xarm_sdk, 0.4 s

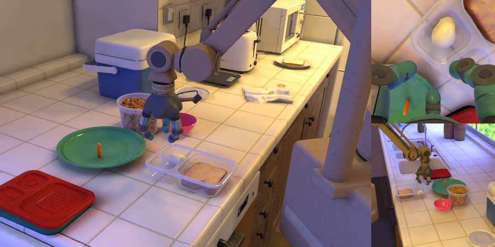R 371 460 107, 0 -1 -100, -88 48 0, 47, tips 0 -34 120, 29 17 120, -29 17 120. Camera -606 720 602, 86 -29 -42, -30 -95 4
arm.set_servo_cartesian([371.4, 459.5, 107.4, -179.8, -0.3, -118.8])
arm.set_gripper_position(302)
arm.move_thumb(0.0, -33.8, 119.9)
arm.move_index(29.5, 17.0, 119.8)
arm.move_middle(-29.5, 17.0, 119.7)

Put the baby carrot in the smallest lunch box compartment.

arm.set_servo_cartesian([401.8, 526.5, 114.1, -179.9, 0.0, -112.7])
arm.move_thumb(0.0, -33.7, 119.9)
arm.move_index(29.6, 17.1, 119.7)
arm.move_middle(-29.9, 17.4, 120.3)
